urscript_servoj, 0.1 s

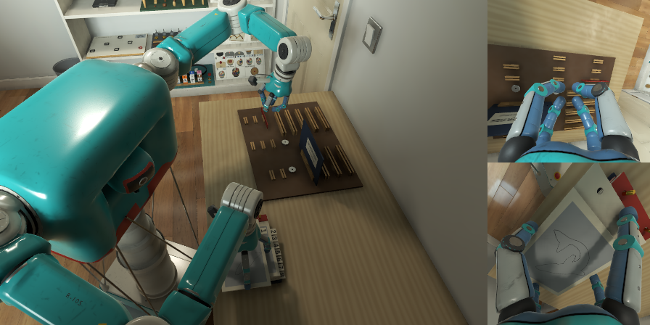R joints 75 27 -64 101 77 -98 58, 407 -41 834, 0 -1 -100, 89 46 0, 112, tips 0 -64 123, 87 0 116, 0 61 124, -85 0 117. L joints 72 91 -60 115 109 -105 34, 342 405 952, -27 8 -96, -95 16 28, 19, tips 0 16 123, 17 0 123, 0 -17 123, -16 0 123. Torso joints 362. Base. Camera 526 -369 1549, -22 64 -74, 94 33 0
servoj([1.3118, 0.4663, -1.1216, 1.7552, 1.3372, -1.7081, 1.0065]) # right
rq_move(29) # right
set_thumb([0.000, -0.064, 0.123]) # right
set_index([0.087, 0.000, 0.116]) # right
set_middle([0.000, 0.061, 0.124]) # right
set_ring([-0.085, 0.000, 0.117]) # right
servoj([1.2604, 1.5799, -1.0415, 2.0135, 1.9091, -1.8284, 0.5952]) # left
rq_move(216) # left
set_thumb([0.000, 0.016, 0.123]) # left
set_index([0.017, 0.000, 0.123]) # left
set_middle([0.000, -0.017, 0.123]) # left
set_ring([-0.016, 0.000, 0.123]) # left
set_torso([0.362])
set_base([0.000, 0.000, 0.0000])

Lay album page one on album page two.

servoj([1.3083, 0.4652, -1.1229, 1.7577, 1.3329, -1.7058, 1.0074]) # right
rq_move(59) # right
set_thumb([0.000, -0.060, 0.124]) # right
set_middle([0.000, 0.055, 0.125]) # right
servoj([1.1386, 1.7234, -1.0725, 2.1274, 1.7170, -1.7280, 0.4554]) # left
rq_move(215) # left
set_ring([-0.017, 0.000, 0.123]) # left
set_base([0.000, 0.000, 0.0002])
